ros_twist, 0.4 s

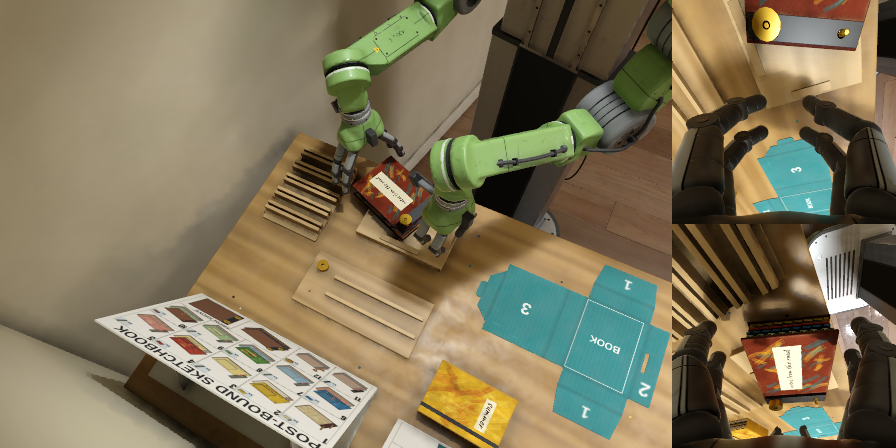R 328 -170 74, 3 18 -98, -97 22 1, 126, tips 19 -74 147, 18 74 147, -18 74 147, -18 -74 147. L 371 58 94, 0 0 -100, -99 10 0, 34, tips 19 25 147, 18 -25 147, -18 -25 146, -18 25 147. Base. Camera 779 252 1014, -28 -36 -89, -66 75 -9

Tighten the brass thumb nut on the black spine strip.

right_twist: {linear: {x: -0.010, y: 0.005, z: -0.024}, angular: {x: -0.05, y: -0.01, z: 0.14}}
right_gripper: {position: 0.126}
right_thumb: {thumb_x: 0.000, thumb_y: 0.000, thumb_z: 0.000}
right_index: {index_x: 0.000, index_y: 0.000, index_z: 0.000}
right_middle: {middle_x: 0.000, middle_y: 0.000, middle_z: 0.000}
right_ring: {ring_x: 0.000, ring_y: 0.000, ring_z: 0.000}
left_twist: {linear: {x: 0.000, y: 0.000, z: 0.000}, angular: {x: 0.00, y: 0.00, z: 0.00}}
left_gripper: {position: 0.034}
left_thumb: {thumb_x: 0.000, thumb_y: 0.000, thumb_z: 0.000}
left_index: {index_x: 0.000, index_y: 0.000, index_z: 0.000}
left_middle: {middle_x: 0.000, middle_y: 0.000, middle_z: 0.000}
left_ring: {ring_x: 0.000, ring_y: 0.000, ring_z: 0.000}
cmd_vel: {linear: {x: 0.000, y: 0.000}, angular: {z: 0.000}}
